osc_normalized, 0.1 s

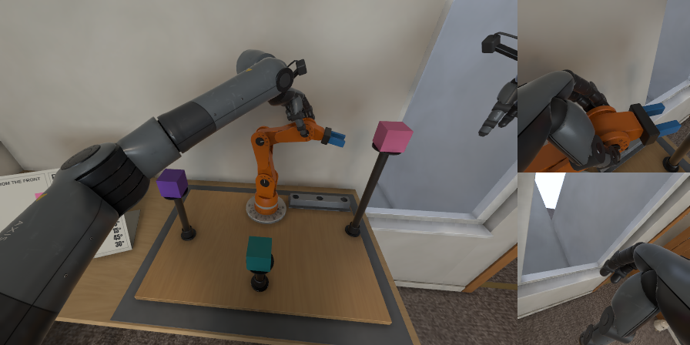R 597 -523 423, 7 4 -100, 58 -81 0, 80, tips 16 -2 124, 28 94 125, 6 95 125, -13 40 67. L 703 -128 369, -16 -49 -86, -95 32 0, 49, tips 12 -12 123, 26 -76 124, 6 -78 125, -13 -41 58. Base. Head 1 36. Camera 139 4 618, 81 1 -59, 1 -100 0

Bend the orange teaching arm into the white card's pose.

[0.000, 0.000, 0.000, 0.000, 0.000, 0.000, -0.66, 0.000, 0.000, 0.000, 0.000, 0.000, 0.000, 0.000, 0.000, 0.000, 0.000, 0.000, 0.000, -0.019, -0.038, 0.034, -0.082, 0.021, 0.010, 0.29, 0.004, 0.011, 0.007, -0.006, -0.003, 0.000, 0.000, -0.008, 0.000, 0.000, 0.000, 0.000, 0.000, 0.000, -0.002, 0.000, 0.000]
